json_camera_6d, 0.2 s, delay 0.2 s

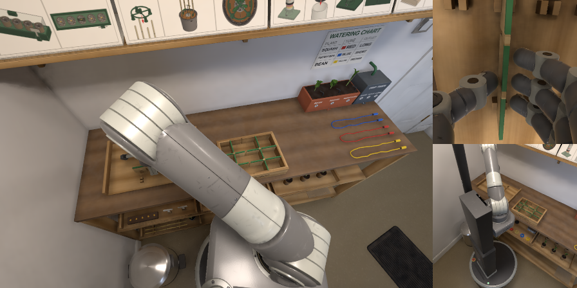R -284 92 918, -2 43 90, -21 -89 41, 14, tips 0 -20 176, 30 17 178, 0 17 178, -30 18 178. Base. Head 5 58. Camera 885, 0 -53 -85
{"arm": {"position": [-0.284, 0.092, 0.918], "rotation": [-0.978, 0.180, -0.109, -0.209, -0.886, 0.414], "gripper": 0.014, "thumb": [0.000, -0.020, 0.176], "index": [0.030, 0.017, 0.178], "middle": [0.000, 0.017, 0.178], "ring": [-0.030, 0.018, 0.178]}, "base": [0.000, 0.000, 0.000], "head": [0.088, 1.012]}

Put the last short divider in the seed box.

{"arm": {"position": [-0.285, 0.093, 0.918], "rotation": [-0.978, 0.180, -0.109, -0.209, -0.886, 0.414], "gripper": 0.003, "thumb": [0.000, -0.014, 0.176], "index": [0.030, 0.011, 0.178], "middle": [0.000, 0.012, 0.178], "ring": [-0.030, 0.012, 0.178]}, "base": [0.000, 0.000, 0.000], "head": [0.090, 1.012]}
